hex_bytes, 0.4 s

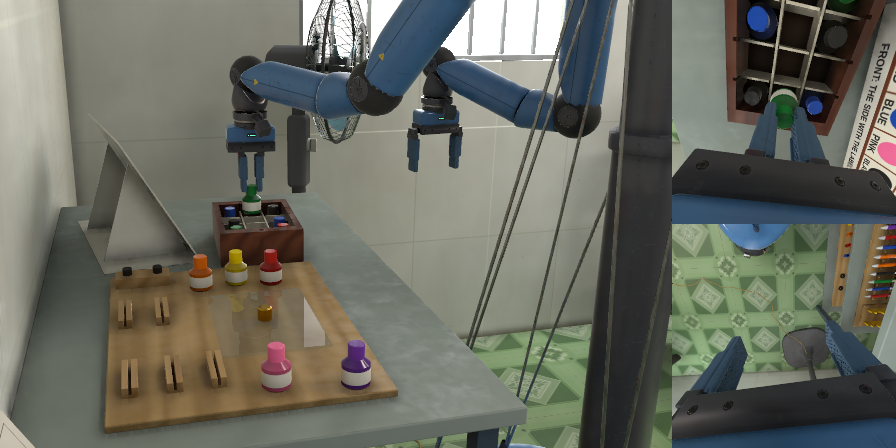R 225 377 1709, 0 100 0, -92 0 -38, 94. L -170 385 1534, 0 100 0, -98 0 -21, 20. Base. Camera 496, 0 29 96, 100 -1 0

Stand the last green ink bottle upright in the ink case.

80080080080080080000080A7F49AE800800800FEE800800800
